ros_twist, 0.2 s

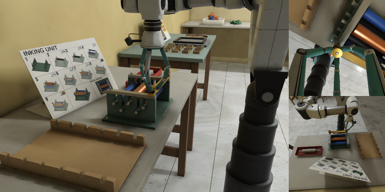R 376 5 154, 0 0 -100, -6 -100 0, 23, tips 0 -18 198, 16 9 199, -15 9 199. Camera 179 836 457, 24 -90 -37, -97 -26 0

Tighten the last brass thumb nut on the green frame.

twist: {linear: {x: 0.000, y: 0.002, z: -0.001}, angular: {x: 0.02, y: -0.03, z: -2.06}}
gripper: {position: 0.008}
thumb: {thumb_x: 0.000, thumb_y: 0.000, thumb_z: 0.000}
index: {index_x: 0.000, index_y: 0.000, index_z: 0.000}
middle: {middle_x: 0.000, middle_y: 0.000, middle_z: 0.000}
